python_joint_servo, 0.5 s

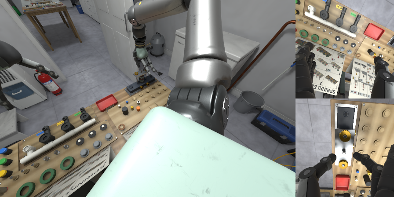R joints -31 123 8 88 -63 29 -62, 476 -577 166, 0 0 -100, -98 20 0, 36, tips 0 -28 145, 23 98 133, 0 26 147, -23 102 129. L joints 133 -14 -121 57 -83 57 -118, 557 -67 363, 0 0 -100, 0 -100 0, 126, tips 0 76 145, 23 -74 147, 0 -74 147, -23 -74 147. Torso joints 730. Camera 96 -67 622, 33 -52 -79, -84 -54 0
right.servo_j([-0.543, 2.149, 0.137, 1.536, -1.098, 0.501, -1.082])
right.gripper.move(0.036)
right.move_thumb(0.000, -0.028, 0.145)
right.move_index(0.023, 0.098, 0.133)
right.move_middle(0.000, 0.026, 0.147)
right.move_ring(-0.023, 0.102, 0.129)
left.servo_j([2.326, -0.238, -2.114, 0.992, -1.448, 0.995, -2.064])
left.gripper.move(0.126)
left.move_thumb(0.000, 0.076, 0.145)
left.move_index(0.023, -0.074, 0.147)
left.move_middle(0.000, -0.074, 0.147)
left.move_ring(-0.023, -0.074, 0.147)
torso.move(0.730)

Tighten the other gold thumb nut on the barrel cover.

right.servo_j([-0.549, 2.196, 0.127, 1.581, -1.046, 0.516, -1.376])
right.move_index(0.023, 0.102, 0.129)
right.move_ring(-0.023, 0.102, 0.130)
left.servo_j([2.327, -0.240, -2.116, 0.990, -1.449, 0.998, -2.066])
